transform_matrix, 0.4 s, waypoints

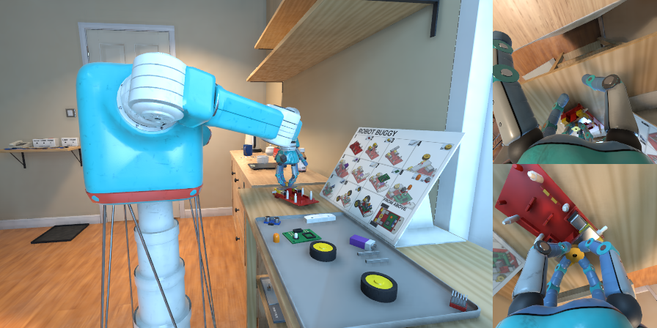R 469 104 870, 0 0 -100, -18 98 0, 18, tips 0 -16 122, 16 0 122, 0 15 122, -15 0 122. L 550 258 911, 0 0 -100, 96 28 0, 33, tips 0 23 123, 95 0 109, 0 -23 123, -100 0 105. Base. Camera 63 -761 1111, 27 95 -17, 96 -27 -1
right matrix: -0.983 -0.183 -0.003 0.469 -0.183 0.983 0.003 0.104 0.002 0.003 -1.000 0.870; gripper: 0.018; thumb: 0.000 -0.016 0.122; index: 0.016 0.000 0.122; middle: 0.000 0.015 0.122; ring: -0.015 0.000 0.122
left matrix: -0.276 0.961 -0.004 0.550 0.961 0.276 0.002 0.258 0.003 -0.004 -1.000 0.911; gripper: 0.033; thumb: 0.000 0.023 0.123; index: 0.095 0.000 0.109; middle: 0.000 -0.023 0.123; ring: -0.100 0.000 0.105
base: 0.000 0.000 0.000

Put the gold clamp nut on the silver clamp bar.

right matrix: -0.938 0.346 -0.002 0.469 0.346 0.938 0.003 0.104 0.003 0.002 -1.000 0.869; gripper: 0.003; thumb: 0.000 0.007 0.106; index: -0.018 0.000 0.096; middle: 0.000 -0.019 0.095; ring: 0.020 0.000 0.094
left matrix: -0.276 0.961 -0.004 0.551 0.961 0.276 0.002 0.258 0.003 -0.003 -1.000 0.911; index: 0.098 0.000 0.106; ring: -0.100 0.000 0.104
